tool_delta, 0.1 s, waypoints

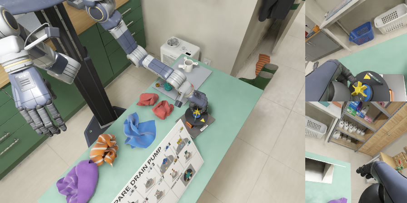R -296 439 283, 0 100 0, 44 0 -90, 96, tips 15 -12 123, 21 106 124, 4 106 125, -13 107 122, -28 104 102. L 164 863 523, 1 100 0, -97 1 25, 4, tips 16 -33 124, 16 -59 125, 7 -45 63, -10 -43 56, -22 -42 51. Base. Camera 966, -6 82 57, 100 7 0

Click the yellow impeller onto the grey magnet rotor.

R500500500500500500500 L500500508500500500496t502483494i503517493m500500500r500500500l501502501 B500500500
